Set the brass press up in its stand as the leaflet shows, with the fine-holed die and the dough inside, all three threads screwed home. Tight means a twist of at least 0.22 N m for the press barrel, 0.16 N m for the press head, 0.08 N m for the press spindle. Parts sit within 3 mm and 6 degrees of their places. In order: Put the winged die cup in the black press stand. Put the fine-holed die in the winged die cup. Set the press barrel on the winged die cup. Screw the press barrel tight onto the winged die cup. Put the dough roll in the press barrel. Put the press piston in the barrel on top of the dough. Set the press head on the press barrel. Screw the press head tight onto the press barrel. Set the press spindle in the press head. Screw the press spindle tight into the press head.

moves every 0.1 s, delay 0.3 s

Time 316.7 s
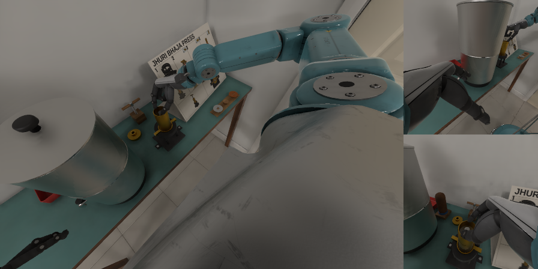C558 R466599334463582457424499565014t515527624i515568625m506544570e575549344 L427610229558575533550500413096t515512623i521394624m504394625e437578124

hold
Rm500500502
R501494502
R501482507i500501501
R499477510501497500500t500499500
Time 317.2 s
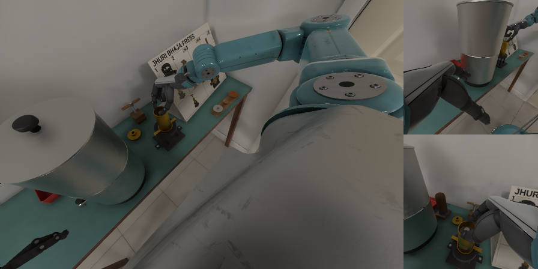C558 R466599334463582457424499565015t515526624i515568625m506543573e575549344 L427610229558575533550500413096t515512623i521394624m504394625e437578124

R496481511504492499500t500501500
R494488508507488499500
R495492506508486499500
R496494504509485499500
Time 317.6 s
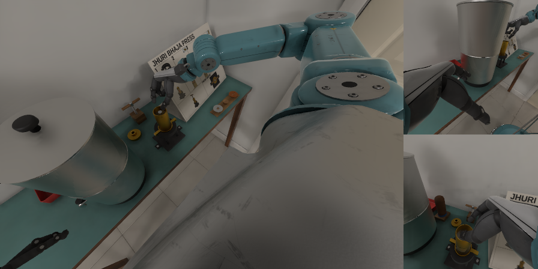C558 R466593336463582457423499564017t515524625i515569626m506543574e576547344 L427610229558575533550500413096t515512623i521394624m504394625e437578124

R495495504509484498500
R495495504509484498500
R495495504509484499500
R495495504510485499500
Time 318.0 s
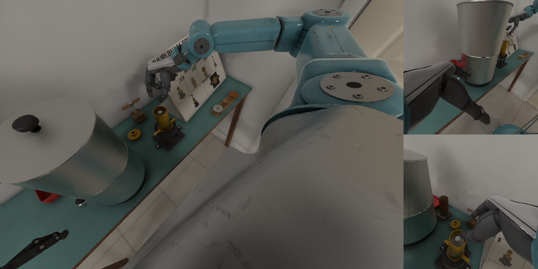C558 R465589339473588460412494547016t515525625i515569626m506543574e572546345 L427610229558575533550500413096t515512623i521394624m504394625e437578124

R495495505510485498500
R495495505509484498500
R495495505509484499500
R494495505509485499500e485496504
